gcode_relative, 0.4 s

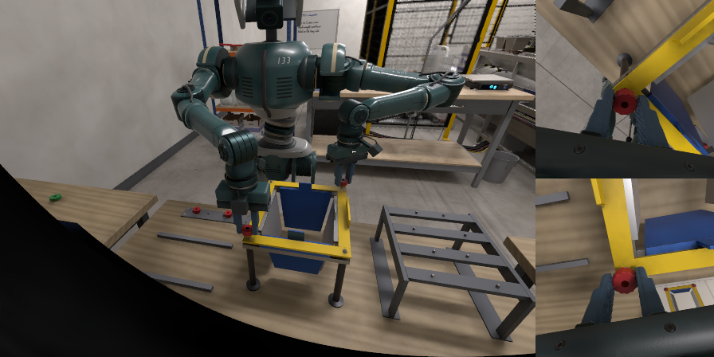R 556 57 215, -1 0 -100, -8 100 0, 27. L 291 278 214, 0 0 -100, 57 -82 0, 27. Base. Camera 963 224 613, -83 -23 -52, -25 97 -4

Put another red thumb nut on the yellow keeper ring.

T1 G91 G1 X0.0 Y0.0 Z-9.1 A0.0 B0.0 C0.0 S1.1
T2 G91 G1 X0.3 Y-0.4 Z-8.9 A0.0 B0.0 C0.0 S0.0
